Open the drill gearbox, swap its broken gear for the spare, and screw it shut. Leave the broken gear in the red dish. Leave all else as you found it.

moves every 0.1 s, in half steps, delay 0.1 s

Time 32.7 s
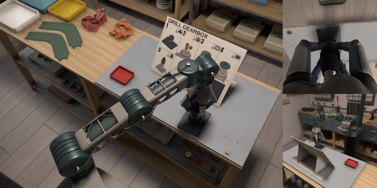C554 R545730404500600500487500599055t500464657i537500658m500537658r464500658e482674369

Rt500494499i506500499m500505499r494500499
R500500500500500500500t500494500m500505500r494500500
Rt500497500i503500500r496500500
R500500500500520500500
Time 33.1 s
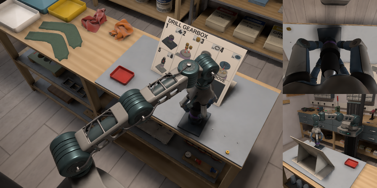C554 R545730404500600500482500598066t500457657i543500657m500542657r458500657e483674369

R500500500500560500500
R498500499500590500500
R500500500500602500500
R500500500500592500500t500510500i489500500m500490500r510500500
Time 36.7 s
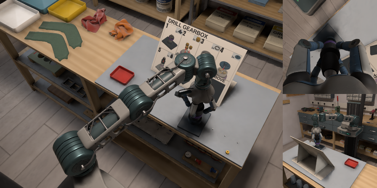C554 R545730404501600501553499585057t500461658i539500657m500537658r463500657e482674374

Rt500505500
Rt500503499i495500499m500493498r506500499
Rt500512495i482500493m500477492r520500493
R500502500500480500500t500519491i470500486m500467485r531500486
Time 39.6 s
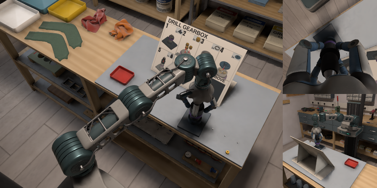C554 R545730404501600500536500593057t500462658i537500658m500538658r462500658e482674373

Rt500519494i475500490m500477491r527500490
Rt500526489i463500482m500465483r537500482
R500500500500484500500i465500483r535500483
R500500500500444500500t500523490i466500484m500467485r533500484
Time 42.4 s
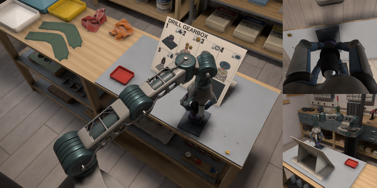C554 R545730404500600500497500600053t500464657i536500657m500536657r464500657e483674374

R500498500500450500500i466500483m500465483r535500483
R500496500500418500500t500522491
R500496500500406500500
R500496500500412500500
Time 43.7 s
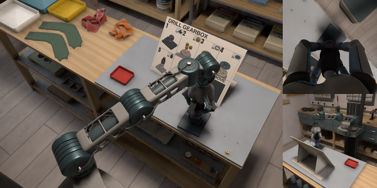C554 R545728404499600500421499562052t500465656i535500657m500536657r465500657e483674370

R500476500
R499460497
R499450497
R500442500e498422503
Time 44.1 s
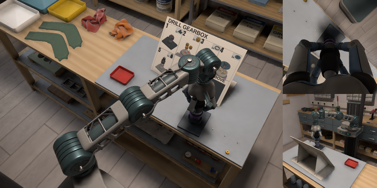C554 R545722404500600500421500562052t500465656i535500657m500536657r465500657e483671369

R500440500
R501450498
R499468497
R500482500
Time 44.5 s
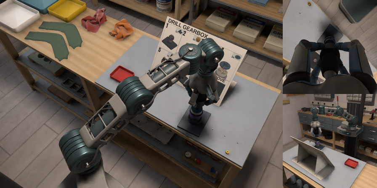C554 R545712404500600500421500562052t500465656i535500657m500536657r465500657e483658369

hold
hold
Ri467500484m501465483
R498498503m501465483
R496500514500504500500m501465483
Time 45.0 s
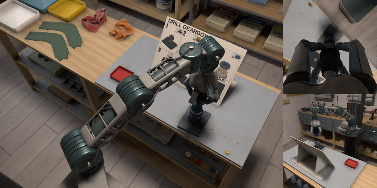C554 R545710404499600500421499562052t500465656i535500657m500536657r465500657e483657369

R495506529498508499500m501465483
R492510546498512499500m502466483
R487510557499516497500m502466483
R481512568499520497500m502465483e502496533
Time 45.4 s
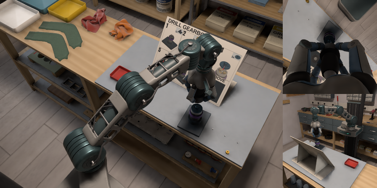C554 R544712410500600499425500566052t500465656i535500657m500536657r465500657e484654372

R475516576500524500500m502465483e506504529
R470520580500524500500m502465483e506502529
R464520578501526498500m502465483e504496530
R458520577501526498500m502465483e501498526
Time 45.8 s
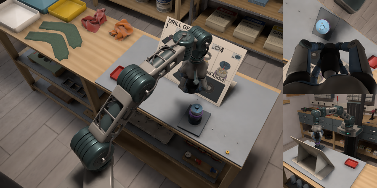C554 R539716425500600499437501578052t500465656i535500657m500536657r465500657e485653379

R454518571503526499500m502465483e501496522
R452518562503526499500m502465483e501496519
R450518554502524501500m502466483e501496514
R452516544502522501500m502466483e501496510
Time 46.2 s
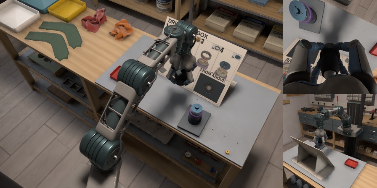C554 R529721441501600499454502589052t500465656i535500657m500536657r465500657e485653384

R457514535503520502500m502465483e500494504
R463510525503516502500m502465483e499496502
R471508518502512501500m502465483e500496500
R482504511502508501500m502465483e502498501
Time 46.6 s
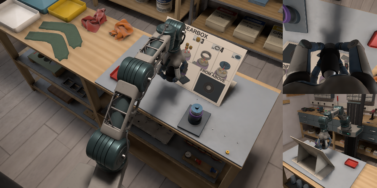C554 R519725449500600499468501595052t500465656i535500657m500536657r465500657e484652386

R493500505m502465483e503498499
R497498501m502465483
Ri467499484m502465483
Ri467499484m502465483
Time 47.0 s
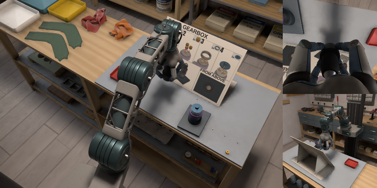C554 R517725450500600500471500596052t500465656i535500657m500536657r465500657e484652387

Ri467499484m502465483
R500504500i467499484m503465483
R500516500i467499484m503465483
R498538499i467499484m503465483
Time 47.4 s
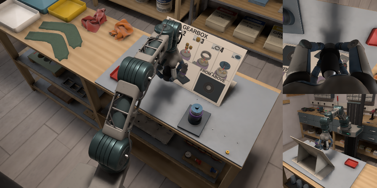C554 R517726450500600500471500596052t500465656i535500657m500536657r465500657e484652386

R498564499i467499484m503465483
R500580500i467499485m503465483r535499483
R501588498i467499485m503465483r535499483
R499578497i467499484m503465483
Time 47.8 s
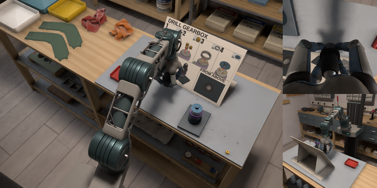C554 R517739451500600500471500596052t500465656i535500657m500536657r465500657e485655388

R498558499i467499485m503465483r535499483
R500536500i468499485m503466483r535499483
R500520500i468499485m503466483r535499483
R501510498t500511496i483500494m502482493r519500493
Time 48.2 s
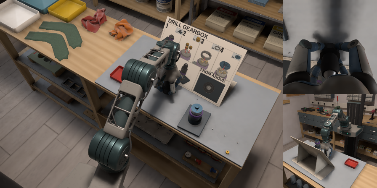C554 R517752451500600500471500596052t500465656i535500657m500536657r465500657e487659391

Rt500499500i499500500m500499500r499500500
Rt500498500i502500500m500502500r498500500
R500502500t500496500i504500500m500504500r496500500
Rt500490500i511500500m500510500r490500500
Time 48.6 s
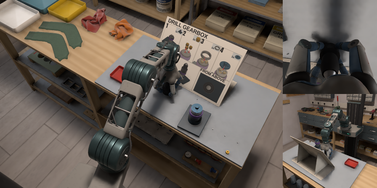C554 R517754450500600500471500596057t500462657i537500657m500538657r462500657e487660391

Rt500488501i512500500m500512500r488500500
Rt500492501i509500500m500508500r492500500
Ri504500500
Ri501500500
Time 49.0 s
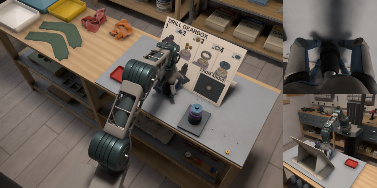C554 R517754450500600500471500596079t500451658i549500657m500549657r451500657e487660391

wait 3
R500484500
R500462500
R500434500
R501412498500502500500
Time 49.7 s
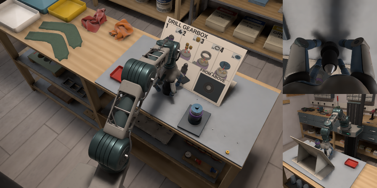C554 R517749450500600500471500596079t500451658i549500657m500549657r451500657e486658391

R502404497500510500500
R505410491499518502500t500501500i499500500
R513428478497526501500
R524444463498534499500
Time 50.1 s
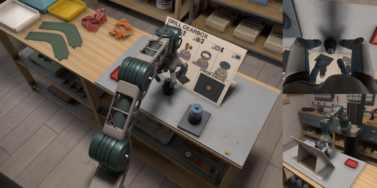C554 R517729449500600501480500598079t500451658i549500657m500549657r451500657e485652386

R534460446500538500500
R541470434499538502500t500501500i499500500m500499500r502500500
R545476427499536502500r501500500
R545478427500536500500
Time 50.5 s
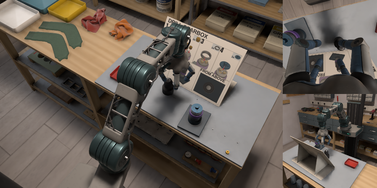C554 R525721437500600500508500600078t500452658i548500657m500549657r452500657e486645378

R543482426500536500500
R545488427497538501500t500501500i499500500m500499500r501500500e504484465
R545498427497538501500
R542506427498536499500
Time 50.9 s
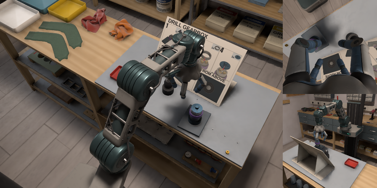C554 R535718421500600500535500594076t500453658i547500657m500548657r452500657e487639369

R542512427500536500500
R541518434500534500500m500499500r501500500
R530518453500526500500
R516514472498516499500
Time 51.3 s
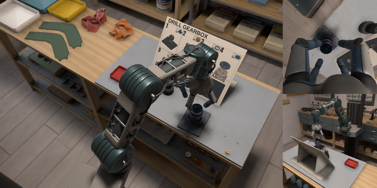C554 R544721406500600501558499582075t500453658i547500657m500547657r453500657e489637362

R506508490
R502502497500502500500
hold
hold
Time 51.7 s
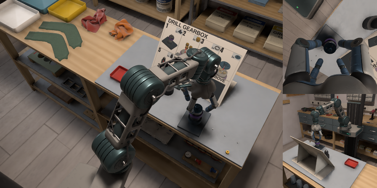C554 R545722404500600500562500579075t500453658i547500657m500547657r453500657e490637361

R499510502t500501500
R499522502t500504499i495500499m500495499r506500499
R500534500t500505500i495500500m500495500r505500500
R502536501t500505500r505500500
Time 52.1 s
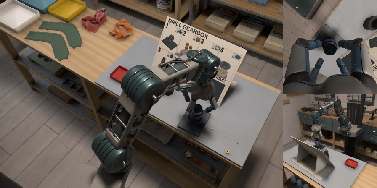C554 R545725404500600500562500579070t500456657i545500657m500545657r456500657e491637361

R502532501i496500500m500496500r503500500
R500524500t500503499i496500499m500496499r504500499
R498512499t500501500i498500500m500498500r501500500
Rt500503499i497500499m500497499r504500499
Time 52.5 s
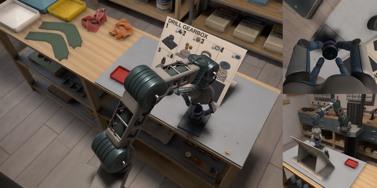C554 R545732404500600500562500579061t500460657i540500657m500540657r460500657e492639363

R500500500t500499501i501500501m500501501r499500501
Rt500502499i496500499m500496499r504500499
Rt500504501i497500501m500497501r503500501
Rt500511500i489500500m500489500r511500500
Rt500511501i490500501m500490501r510500501
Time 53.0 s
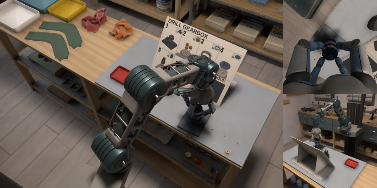C554 R545732404500600500562500579056t500463657i537500657m500537657r463500657e492639363

Rt500502500i498500500m500498500r502500500
Rt500503498i495500498m500495498r505500498
Rt500506496i490500495m500489495r510500495
Rt500507496i489500495m500488495r511500495
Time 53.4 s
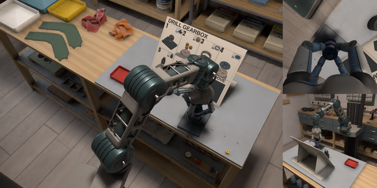C554 R545732404500600500562500579047t500468658i533500658m500533658r468500658e492639363

Rt500507497m500489496
hold
Rt500506498
Ri490500497
hold
R500496500
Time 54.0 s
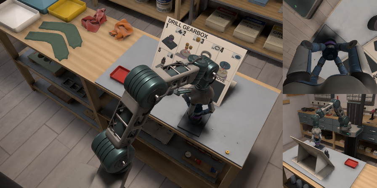C554 R545732404500600500562500579045t500469656i532500657m500532657r469500657e492639363

R500486500
R500472500
R500460500
R505454499499504502500
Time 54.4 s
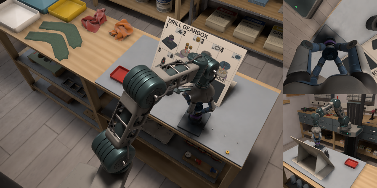C554 R545728404500600500562499579045t500469656i532500657m500532657r469500657e492638362

R531456495499514502500
R562466489500522500500
R586492483500524500500
R599516481500524500500
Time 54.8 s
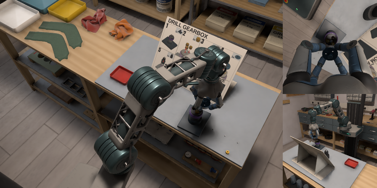C554 R554720403500600500570500571045t500469656i532500657m500532657r469500657e495639361

R602534480500524500500
R597546480500524500500
R583564484501526498500
R567582488501528498500
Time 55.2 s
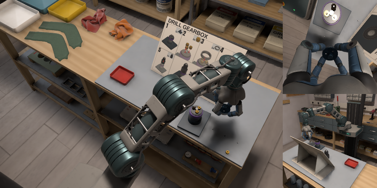C554 R575728398499600499582501557045t500469656i532500657m500532657r469500657e512649362

R542596492501526498500
R523600497501524498500
R508586498501518498500
R502566501501512498500
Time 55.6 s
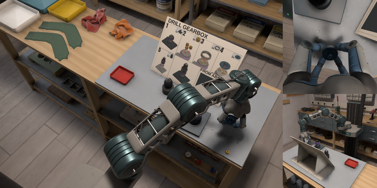C554 R583746397499600499591501542045t500469656i532500657m500532657r469500657e523661363

R499542502
R497522501t500504499i492500497m500492497r507500497
R498508499t500501500i497500499m500497499r503500499
Rt500499500i501500500m500501500r499500500
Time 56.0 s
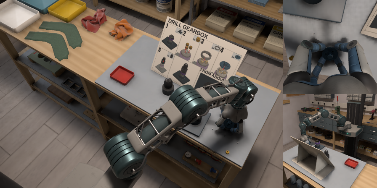C554 R583756397500600500593500537045t500468657i532500657m500532657r468500657e525665364

Rt500497500i503500500m500503500r497500500
Rt500495500i505500500m500505500r495500500
Rt500488500i513500500m500513500r488500500
Rt500487501i514500501m500515501r486500501
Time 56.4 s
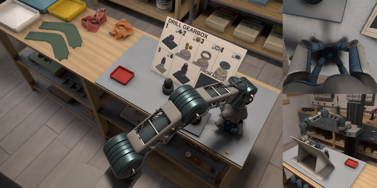C554 R583756397500600500593500537052t500464657i535500657m500535656r465500657e524665364

Rt500488501i513500501m500514501r487500501
Rt500492500i510500501m500510501r491500501
Rm500507501r494500500
Rt500503500i497500500m500498500r503500500
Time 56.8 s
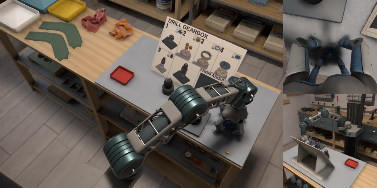C554 R583756397500600500593500537079t500450657i548500657m500548657r452500657e524665364

Rt500509499i489500498m500490498r511500498
Rt500512498i484500497m500485497r516500497
hold
Rt500505499m500493499r507500499
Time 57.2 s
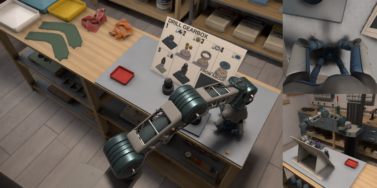C554 R583756397500600500593500537059t500460656i538500656m500538655r462500655e525665364

Rt500500501i500500501m500500501r500500501
Rt500493502i511500503m500510503r489500503
hold
Rt500493502m500509502
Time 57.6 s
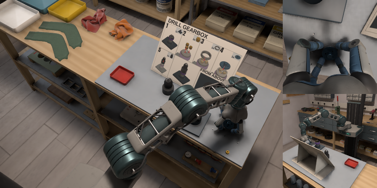C554 R583756397500600500593500537061t500458657i539500656m500538656r461500657e525665364

R500500500t500498501i506500501m500507501r494500501
R500486500m500506501
R500464500t500499500i503500500m500506501r497500500e487490499
R497432501500494500500i501500500m500502500r499500500
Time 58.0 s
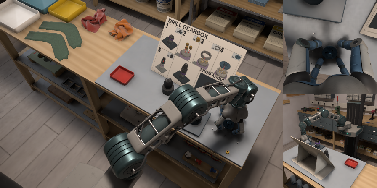C554 R583754397500600500593500537073t500455658i546500658m500546658r454500658e524664364

R489406503500488500500t500498500i501500500r499500500
R475398504500484500500
R457402507500482500500t500498500i502500500m500501500r498500500
R435414513499482502500
